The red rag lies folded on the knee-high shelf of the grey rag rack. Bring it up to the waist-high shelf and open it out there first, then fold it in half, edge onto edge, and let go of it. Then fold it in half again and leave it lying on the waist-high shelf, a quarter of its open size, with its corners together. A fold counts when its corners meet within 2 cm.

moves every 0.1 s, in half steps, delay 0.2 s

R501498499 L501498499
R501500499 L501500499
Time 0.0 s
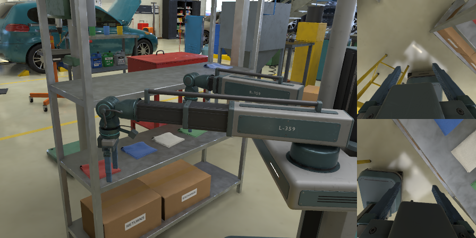C520 R517636591500600500502500600080e537573576 L443636476501600501503499600080e468573471

R501510499e500512500 L501510499e500512500
R501522499e500526500 L501522499e500526500
R500534500e500536500 L500534500e500536500
R501544501e500542500 L500544500e500542500
R503554500e500544500 L503554500e501544501
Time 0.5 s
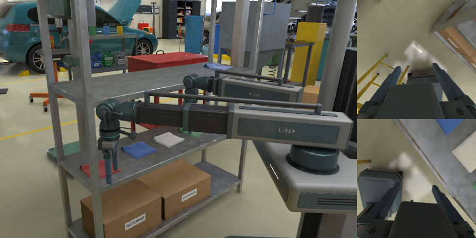C520 R517639591500600500502500600080e537578576 L443639476501600501503499600080e468578471

R501554499e501544499 L503554500e503544500
R501554499e500544500 L501554499e500544500
R501556499e500544500 L501556499e500544500
R501554499e500544500 L501554499e500544500
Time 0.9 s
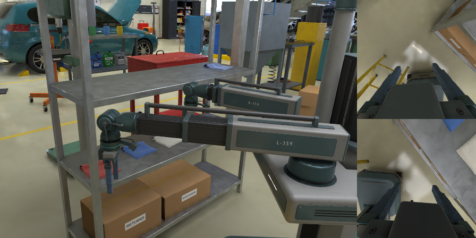C520 R517649591500600500502500600080e537588576 L443649476501600501503499600080e468588472

R500554500e500544500 L500552500e500544500
R501554501e500544500 L500554500e500544500
R503554500e500544500 L503554500e500544500
R501554499e501544499 L503554500e503544500
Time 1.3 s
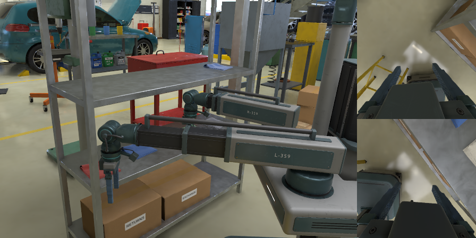C520 R516659591500600500502500600080e537598576 L443659476501600501503499600080e468598471

R501554499e500544500 L501554499e500544500
R501554499e500544500 L501552499e500544500
R501552499e500544500 L501552499e500544500
R500546500e500544500 L500546500e500544500
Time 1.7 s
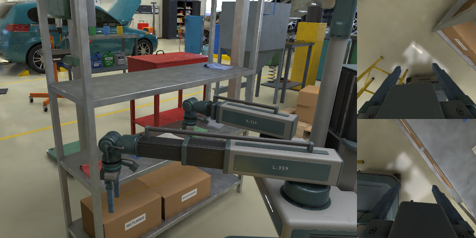C520 R517669591500600500502500600080e537608576 L443669476501600501503499600080e468608471

R500536500e500538500 L500536500e500538500
R503518500e500522500 L501518499e500522500
R503502500 L503502500
hold
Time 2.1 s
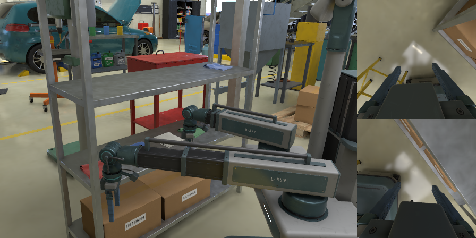C520 R516678591500600500502500600080e537615576 L443678476501600501503499600080e468615471

hold
hold
R489498495502500507500 L503498514503514503500
R474498489502500516497 L505498532506532508496
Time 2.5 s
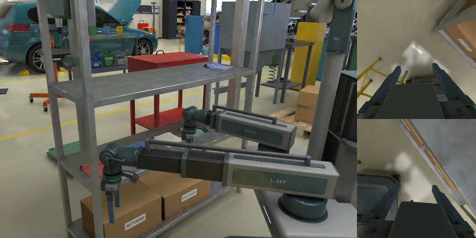C520 R517678591500600500502500600080e537615576 L443678476501600501503499600080e468615472

R450494483501502525500 L507496554509552514500
R427488480501502534494 L510494571509568517494
R416482478502502535500 L510492576509574520500
R415478474502502532493 L507490576508574521500
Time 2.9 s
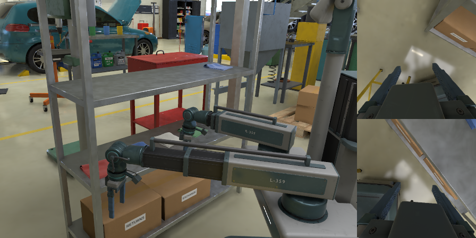C520 R506677588483598501503499600079e538615573 L444678487493599507539496592074e474615477

R420478465502500530500 L506490572505572524500
R427478461501500525500 L504488568502572524496
R426482459502502518500 L503488561499568524500
R419486461500502511495 L500488555499566524500
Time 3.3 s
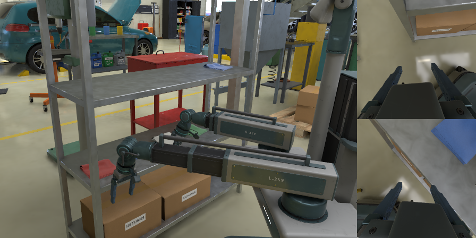C520 R488673581462593503504499600072e534615567 L445676503483597518581504558070e481615485

R412492462499502507500 L500488552496562524500
R404494464 L500488550496560524496
R399494464500500503500 L498488545493558524500
R392494463499500504495 L497486544493558524500
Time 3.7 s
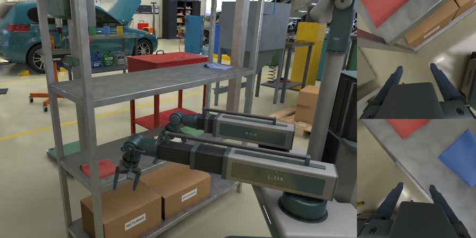C520 R469672573457590504506499600067e519615561 L445674515476594525597521514066e485615491

R387494464 L497486544492556526500
R382496461499502501500 L497486541492554526500
R376496462 L497488538491552524500
R370496462500502503495 L494488535491550524496
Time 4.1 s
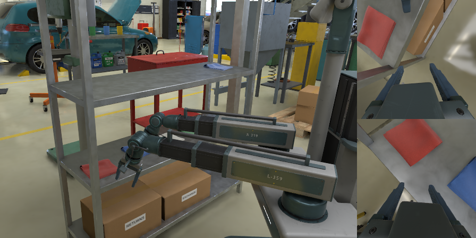C520 R443672565456590504507499600062e495615556 L444672525471590531588538472066e487615496

R369494460 L492488531489546523500
R369494460 L493488527489544523500
R395496468499500501500 L495490520492534517500
R429496479 L495494511495522511500
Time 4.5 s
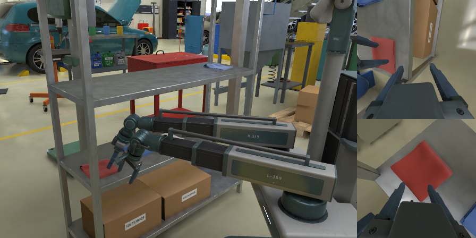C520 R414672557455589504508499600057e467615550 L443670532467588535565548441062e487615499

R466494489 L497494506497510506500
R490494496
L501496499500500500500
hold
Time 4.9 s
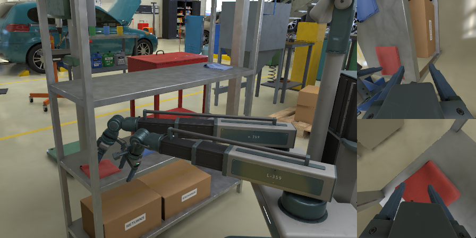C520 R404672554455589504508500600057e457615548 L442670534466587537555550434062e487615500

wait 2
R501500499500500494500
R501506499500500489500
R500510497500500483500
R501514496498500479500
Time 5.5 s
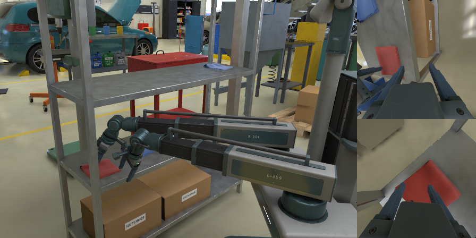C520 R404672554457590503508500600057e455615548 L442670534466587536556550433062e487615500

R501514496499500475500
R501512496499498475500
R500510494498498473500
R501506493498500473500
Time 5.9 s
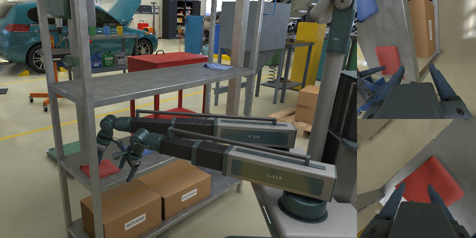C520 R404676553473596503508499600057e445615548 L442670534466587536556550434062e487615500

R500504494499500475500
R501500496498498476500
R503498497498498482500
R503496497498500487500
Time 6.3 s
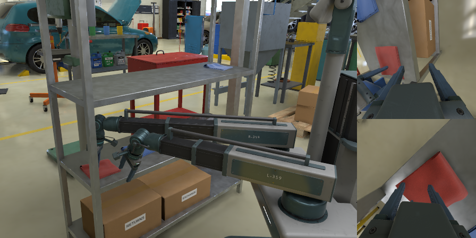C520 R404678552492600501507499600057e433615548 L442670534466587536556550433062e487615500

R501496499498500493500
hold
hold
hold
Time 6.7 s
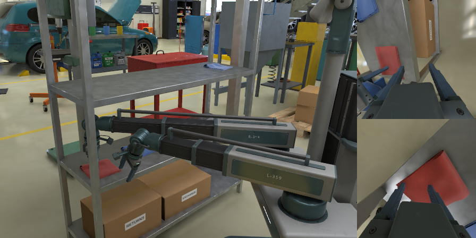C520 R404678552500600500506500600057e429615549 L442670534466587536556550434062e487615500

hold
hold
R501496499
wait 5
R501498499 L501498499
R501500499 L501500499
R500500500 L501502499
R501502501 L501502499
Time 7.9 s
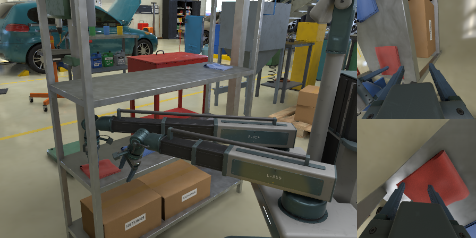C520 R405679552500600500506500600057e429616548 L442670534466587536556550434062e487616500

R503502500 L500504500
R501504499 L501504501
R500504500 L503504500
R500504500 L501506499
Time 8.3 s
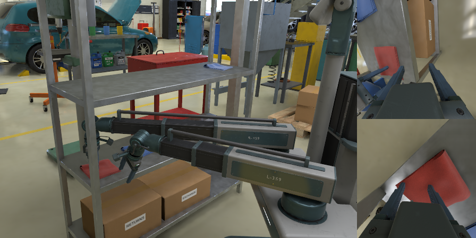C520 R405680552500600500506500600057e429617549 L442672534466587536556550433062e487617500

R501504499 L501506499
R501506499 L500506500
R500496500500500500497e500498500 L500496500e500498500
R500494500500500500508
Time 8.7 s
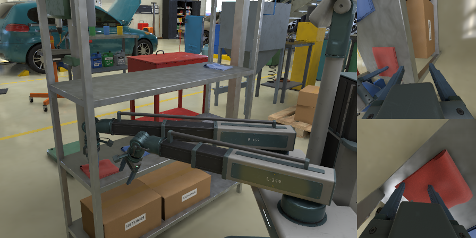C520 R405682552500600500506500600057e429619549 L442673534466587536556550433062e487619500

hold
hold
hold
hold
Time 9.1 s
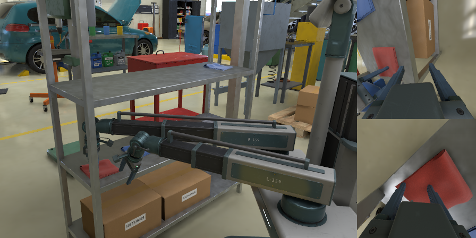C520 R404681552500600499506501600055e429619549 L442673534466587536556550433062e487619500

R521496507
R543496513
R564496523
R574496527501500499500
R568496524
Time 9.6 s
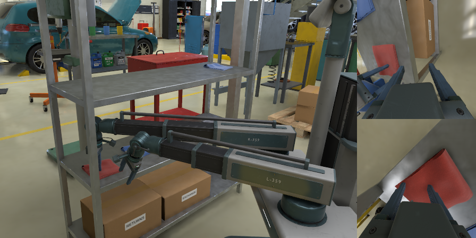C520 R410681554500600499506501600055e437619551 L442673534466587536556550433062e487619500

R553496517
R531496511
hold
hold
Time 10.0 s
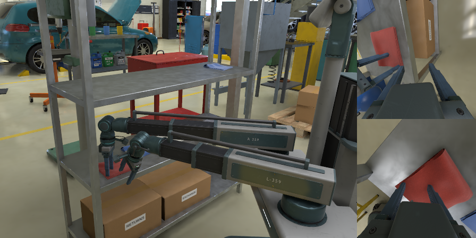C520 R423681558500600499506501600055e448619554 L442673534466587536556550433062e487619500

hold
R501496501502500507490
R502496504502500516490
R502494507502500513490
R502496507
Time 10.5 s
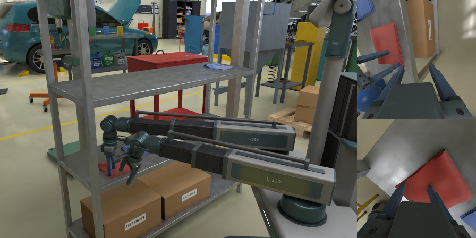C520 R423681558496600500506501600055e451619554 L442673534466587536556550433062e487619500

R502496507
R502496507501500499490
R502496507501500499490
R502496507501500501490
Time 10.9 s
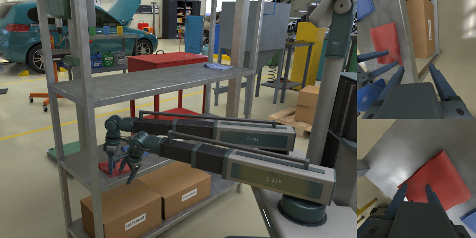C520 R423681560493600500507501600045e452619555 L442673534466587536556550433062e487619500

R502496504501500501490
R501496501500500500490
R501496501500500500490
hold
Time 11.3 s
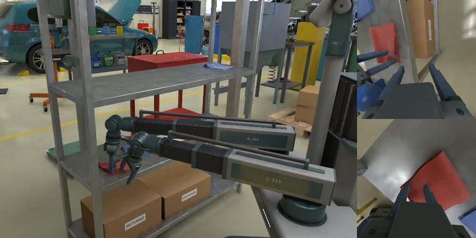C520 R423681561493600500507501600035e452619556 L442673534466587536556550433062e487619500

hold
hold
R501496501503500500497
hold
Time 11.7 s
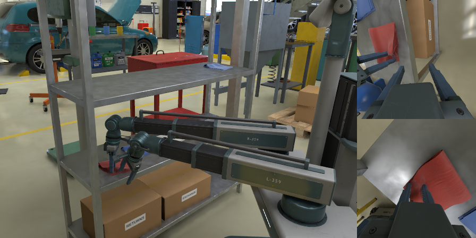C520 R423681561493600500507501600026e452619556 L442673534466587536556550433062e487619500

R501496499500500503490
R501492499502500516490
R501488501503500528493
R501484501502500530493
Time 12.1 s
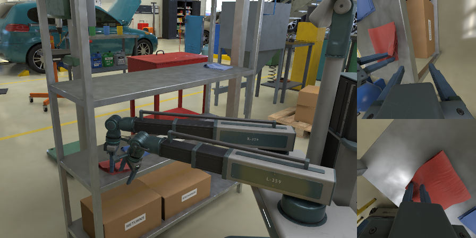C520 R423681561491600500507501600013e455619555 L442673534466587536556550433062e487619500

R501484501500500523500
R501484499502500518495
R501486499502500516500
R501490499
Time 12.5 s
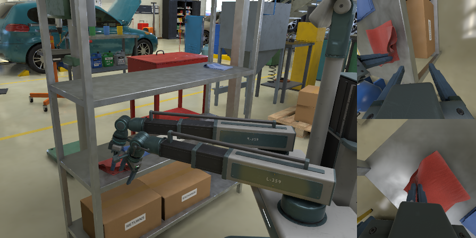C520 R423679561472596502507500600002e466619555 L442673534466587536556550433062e487619500

R500494500500500503500
hold
hold
R503494500 L501496499
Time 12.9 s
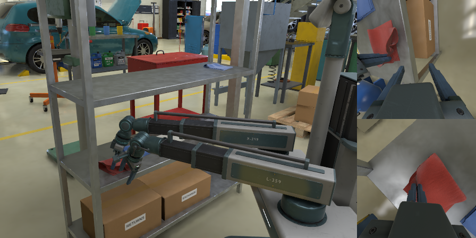C520 R423678561467594502507500600002e469619554 L442673534466587536556550433062e487619500

R503488500e500492500 L501488499e500492500
R503478500e500482500 L501478499e500482500
R501476499e500480500 L501476499e499480501
R501484499e499488501 Le499488501
Re500498500 L500494500
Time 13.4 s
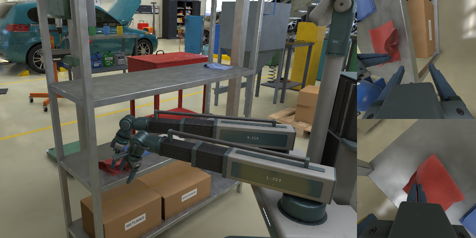C520 R423675561467594502507500600002e469616554 L442671534466587536556550433062e487616500

hold
hold
hold
R502494507487504505500 L499500504496498502500
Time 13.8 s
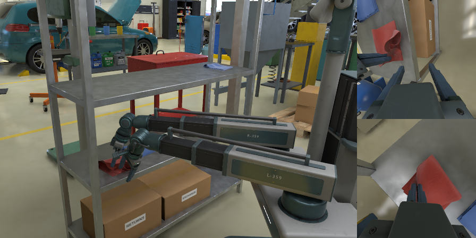C520 R423675561467594502507500600002e469615554 L442670534466587536556550433062e487615500

R503488514475510509500 L495502511490498502500
R503480523459516511500 L488506521484496502500
R505472530448524511500 L484506526480494503500
R505470535449528507500 L479506530477492503500
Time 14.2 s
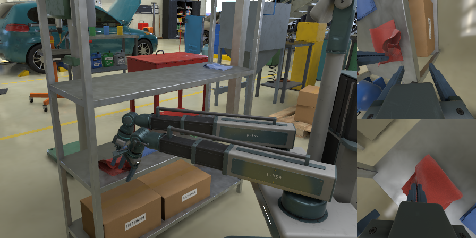C520 R424673564461591488513518598002e472615564 L440671536465589530556546431062e486615506

R505474532458530498500 L478504529479494502500
R503484531463530489500 L478502529480494500500
R505488530469530484500 L478500529482494502500
R506492528473530482500 L478498529482494502500
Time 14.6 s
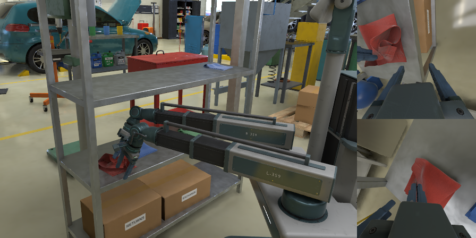C520 R425668571457584468534548581002e475615581 L435673542462592513559535428062e481615521

R503492525477530484500 L478498526483494500500
R502494518483524486500 L484498523487496499500
R503496511488518489500 L489496514492498500500
L494496506
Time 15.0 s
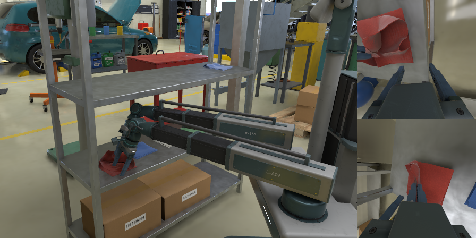C520 R425668577459583462555556562002e473615589 L431673549462592500562526426062e476615534

hold
L501496499
hold
hold
hold
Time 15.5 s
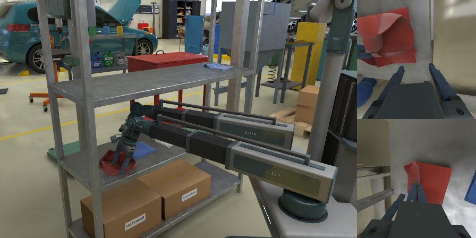C520 R425668577460583461559556558002e473615590 L430673550461592499562525426062e476615536

L496500507503494497500
L490502516506486494500
R500496500 L482506524508478489500
L479508533510472484500
L481510532508470483500
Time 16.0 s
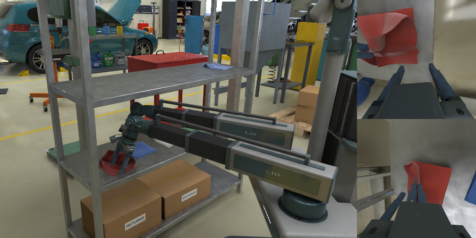C520 R425668577460583462559556559002e473615590 L428674552465594499568525431062e470615539

L486508526508474480500
L492508520507478479500
L495506517505480477500
L500504514505482477500
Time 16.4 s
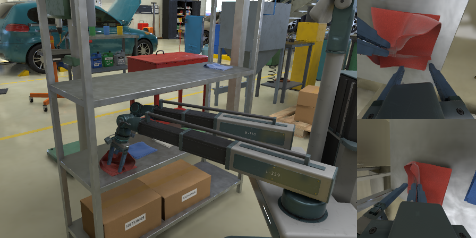C520 R425668578460583462559556559002e473615590 L424677559479598498584517448062e458615546

L502502510504484479500
L503498506502490483500
L503498503501494487500
L503496500501498493500
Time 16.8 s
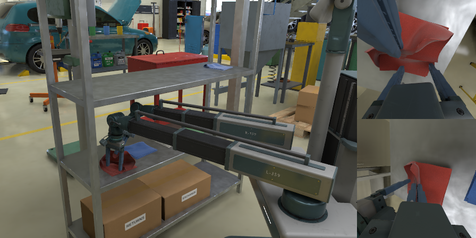C520 R425668578460583462559556559002e473615590 L424678562495600499592504460062e448615548

hold
hold
hold
hold
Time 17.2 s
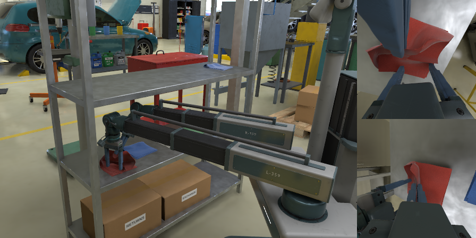C520 R425668578460583462559556559002e473615590 L424678562500600500592500461062e447615548

hold
R501496499 L500498500
R501498499
R501500499 L501502499
R501502499 L501502499
R501502499 L501502499
R501502499 L501502499
R501504499 L501504499
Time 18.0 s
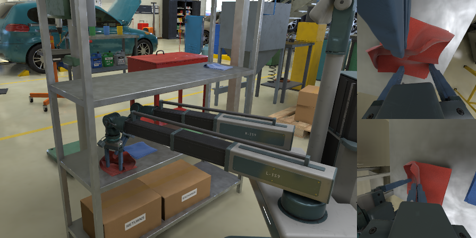C520 R425669578460583462559556559002e473616590 L424679562500600500592500461062e447616548

R501504499 L501504499
R501504499 L501506499
R501504499 L501506499
R500506500 L500506500
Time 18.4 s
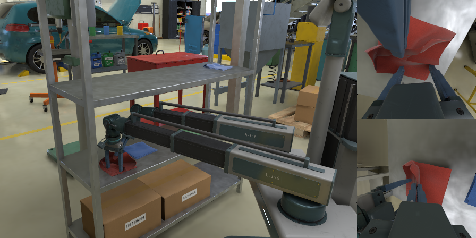C520 R425670577460583461559556559002e473618590 L424681562500600500592500461062e447618548

R500496500e500498500 L501496499e500498500
hold
L501496499
hold
